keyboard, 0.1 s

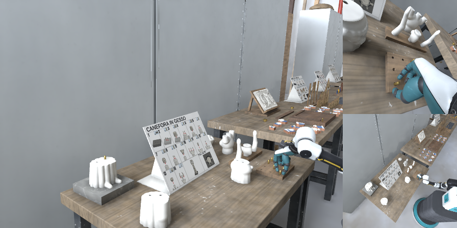R 522 548 1218, 0 100 0, -36 1 93, 13, tips 15 27 124, 16 67 125, 7 44 74, -10 40 66, -22 39 59. Base. Camera 585, 0 22 97, 100 -1 0

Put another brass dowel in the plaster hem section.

> x4 thumb 0 4 0 index 0 -5 0
